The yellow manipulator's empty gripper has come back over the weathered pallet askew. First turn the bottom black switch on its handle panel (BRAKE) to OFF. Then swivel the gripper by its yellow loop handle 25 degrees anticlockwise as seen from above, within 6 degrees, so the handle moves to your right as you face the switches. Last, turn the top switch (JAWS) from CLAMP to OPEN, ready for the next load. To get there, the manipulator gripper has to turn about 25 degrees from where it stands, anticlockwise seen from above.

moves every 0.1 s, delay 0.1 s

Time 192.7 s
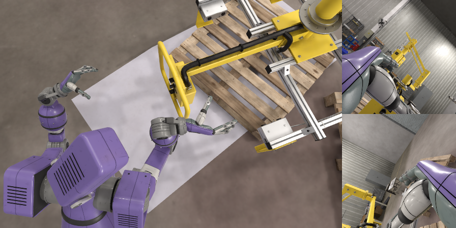C576 R544674296571491570570513430096t515488623i521606624m504606625r487607622e494751277 L413704334596494473477538410096t515512623i521394624m504394625r487393622e354769272

hold
R495505506501500501500t500506501i500494501m500494500r500494500
R488511514503500503500t500511501i500489501m500488500r500488500
R476520524505500505500t500512501i500488501m500488500r500488500
R464527532507499506500t500512500i500488500m500488500r500488500
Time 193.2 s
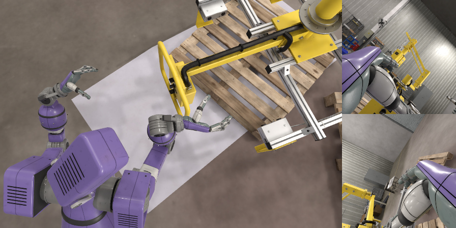C576 R540677300571491569570517430086t515496624i521596626m504598625r488598622e491752277 L413704334596494473477538410096t515512623i521394624m504394625r487393622e354769272

R455531533508499506500t500512500i500489500m500488500r500488500
R450533530508498505500t500512500i500489500m500488500r500488500e462517491
R449533523509497504500t500512500i500489500m500488500r500488500e473517486
R449536519510495505500t500511500i500489500m500488500r500488500e483517482
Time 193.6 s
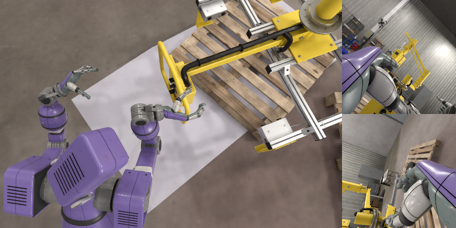C576 R520691313571488570570530435056t515511624i521582626m504583625r488583622e475759275 L413704334596494473477538410096t515512623i521394624m504394625r487393622e354769272

R452539515509494506500t500510500i500488500m500488500r500488500e490517480
R454544512509493506500t500509500i500494500m500495500r500495500e492517478
R458548511509492508500t500502500i500495500m500495500r500496500e494518475
R462553511508492509500t500503500m500498500e494517473
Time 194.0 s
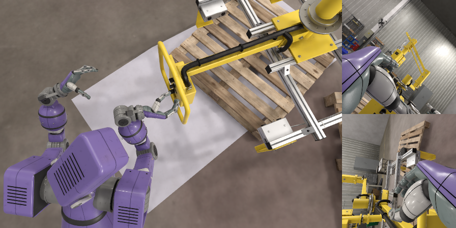C576 R499708319565483574572545447033t515523625i521570626m504571625r488571622e469767266 L413704334596494473477538410096t515512623i521394624m504394625r487393622e354769272

R469555511507493510500t500503499i500496499m500498499e495516472
R474558513507493511500t501512497i500493498m500496499e493515470
R478560515507493512500t500502500i500499500m500499500e492513471
R482560516506494512500t500498501i500503501m500501501e495510475
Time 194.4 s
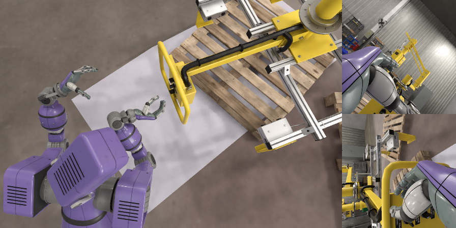C576 R485733324560484578568561460021t516530623i521564624m504567625r488569622e467774254 L413704334596494473477538410096t515512623i521394624m504394625r487393622e354769272

R487562518505495511500e501507481
R491563520505495511500m500501500e507505486
R496560522504495511500e507503491
R499561524503495512500e504502493
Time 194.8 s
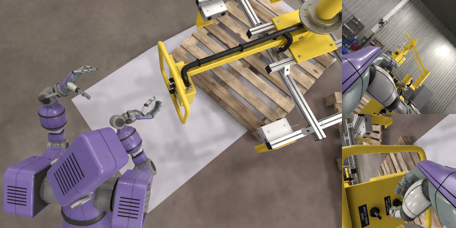C576 R480759332557486581560575471027t515526624i521568626m504568625r488569622e467778245 L413704334596494473477538410096t515512623i521394624m504394625r487393622e354769272

R501559524503494512500e508501498
R504555525502494512500e516499504
R506550524502494512500e514498506
R508545522502495512500e509498504
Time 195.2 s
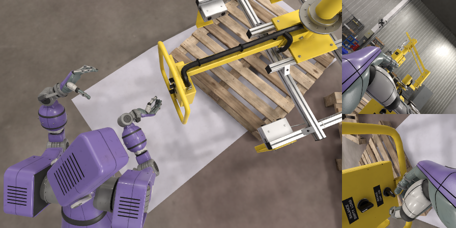C576 R480785343552492585548585478028t515526624i521568626m504568625r488569622e470778244 L413704334596494473477538410096t515512623i521394624m504394625r487393622e353769272

R507535517501496510500e505498504
R505522511500497507500
R504512506500498504500
R502504503
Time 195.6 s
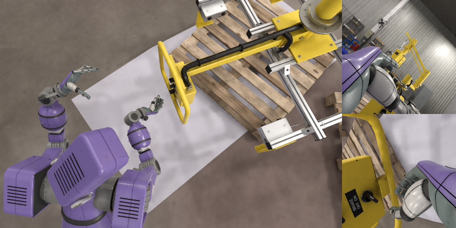C576 R482799349549497587538591482028t515526624i521568626m504568625r488569622e473777246 L413704334596494473477538410096t515512623i521394624m504394625r487393622e353769272

hold
hold
R501499501t500501500i500498500r500499500
R507496504t500503500r500498500
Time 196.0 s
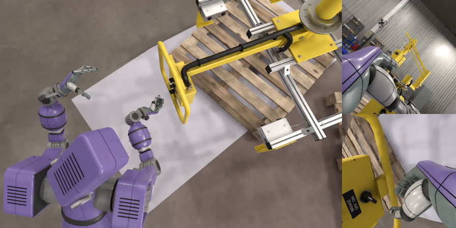C576 R483799350549497587537591482028t515526624i521568626m504568625r488569622e473777246 L413704334596494473477538410096t515512623i521394624m504394625r487393622e354769272

R513492508t500508499i500495499m500498500
R518491510t500501500i500499500
R521492511t500498500
R523495511
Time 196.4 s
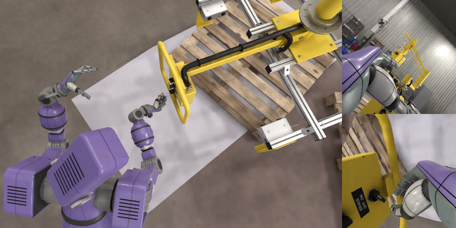C576 R489796353549497587537591482021t515530624i521565625m504567625r488567622e475776248 L413704334596494473477538410096t515512623i521394624m504394625r487393622e354769272

R522497510t500502500i500497500m500498500r500497500e513495507
R518498507t500503500i500498500m500499500r500496500e512496506
R512500504t501510498i500494498m500498499
Rt499500500i500499500m500499500
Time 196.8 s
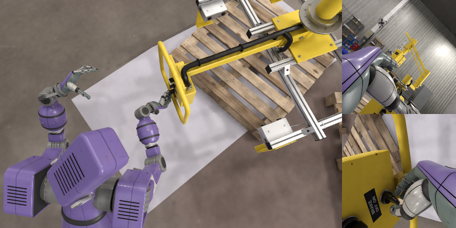C576 R497795357549497587537591482019t515530624i521563625m504565625r488564622e480774251 L413704334596494473477538410096t515512623i521394624m504394625r487393622e354769272

Rt500506498i500495499m500498499
R500500500t501512496i500492498m500496499
Rm500496499r500495500
Rt502517494i499491497m500495499
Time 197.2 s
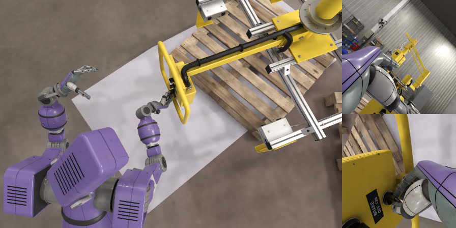C576 R498795358548497587537591482009t515536623i521558624m504562624r488563622e481774251 L413704334596494473477538410096t515512623i521394624m504394625r487393622e354769272

R500500499497501499500t502516494m500497499
R500499500491501497500t502517494i499490496m500497499r500497500
R500499500486500495500i500489496
R500499500483500494500r500498500
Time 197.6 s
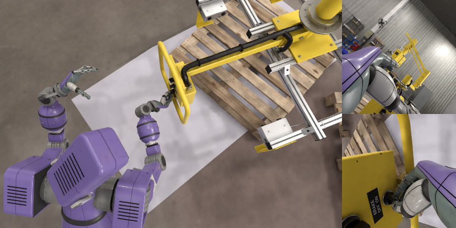C576 R498795358549503587540588474006t516538623i520558624m504559623r488557622e480774253 L413704334596494473477538410096t515512623i521394624m504394625r487393622e354769272

R500498500482500493500t501517494i500488496m500498500
R500498501482500493500m500498500r500499500
R501498501482500493500i499486495m500498500r500499500
R501498501482500493500e498488519
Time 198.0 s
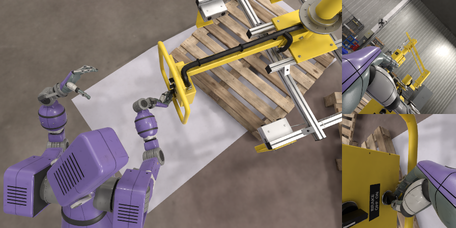C576 R498794358550521584548574453004t517539623i521559625m504556623r488556622e478771259 L413704334596494473477538410096t515512623i521394624m504394625r487393622e354769272

R501498501482500493500
R501498502481500493500
R501498502481500493500
R501498502481500492500
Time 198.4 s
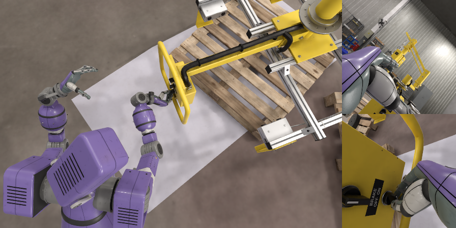C576 R498794358553538576555553435004t517538623i520559625m504556623r488555622e476766267 L413704334596494473477538410096t515512623i521394624m504394625r487393622e354769272

R501498502482500492500t498517494
R501498502482500493500
R500499502483500494500
R500500502486500495500
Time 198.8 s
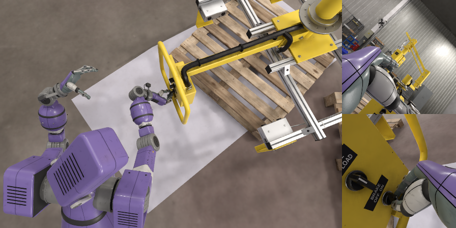C576 R498794358558551564559528424004t516538624i520558625m504556623r488555622e471759276 L413704334596494473477538410096t515512623i521394624m504394625r487393622e354769272

R501500501491500496500t499509497i500493498
Rt501500500i499500500
Rt500499500i500501500m500501500r500501500
Rt500499500i500502500m500502500r500502500
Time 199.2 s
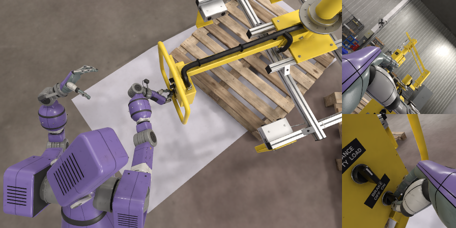C576 R498794358560555558560516422006t517536624i520559625m504556623r488555622e468754280 L413704334596494473477538410096t515512623i521394624m504394625r487393622e354769272

Rt500499499i500503500m500503500r500503500
Rt500499499i500504500m500503500r500504500
Rt500498499m500503500
Rt500498500m500501500r500502500
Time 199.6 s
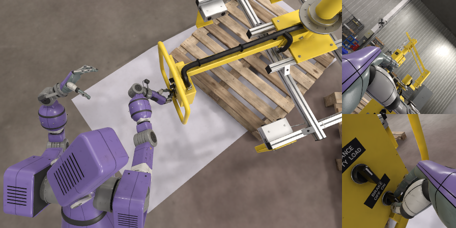C576 R498794358560555558560516422012t516534623i520562625m504559623r488559622e468754280 L413704334596494473477538410096t515512623i521394624m504394625r487393622e354769272

Rr500501500
Rt500498501m500501501r500505500
Rt499498500m500503501
Rt499498500i501501500m500503501
Rt499498500m500503501
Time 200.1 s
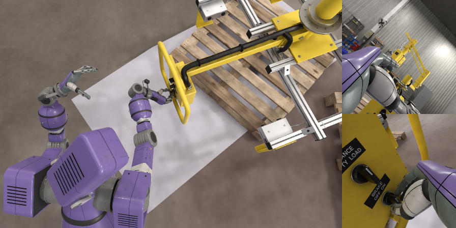C576 R498794358560555558560516422016t516531624i520563625m504561624r488564622e468754280 L413704334596494473477538410096t515512623i521394624m504394625r487393622e354769272

hold
Rm500501501
R495500499t500494500i500506500m500507500r500506500e502500500
R488500496t500488500i500512500m500512500r500511500e502501499
